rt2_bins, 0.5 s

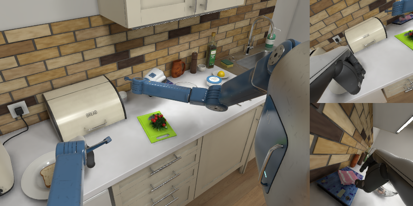R 614 -856 1006, -9 -62 -78, -45 -67 59, 19, tips 22 38 176, 22 95 178, 9 62 105, -14 57 93, -30 56 85. L 758 -123 1029, -10 -21 -97, -72 69 -8, 0, tips 30 -63 114, 25 -67 177, 9 -62 105, -14 -57 94, -32 -55 85. Camera 370 439 1765, 16 -80 -58, -98 -19 -2

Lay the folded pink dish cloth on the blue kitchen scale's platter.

0 121 141 133 137 127 191 220 128 128 128 128 128 128 128 128 128 128 128 128 128 128 128 128 128 128 128 128 128 255 128 128 128 128 128 128 128 128 128 128 128 128 128 128 128
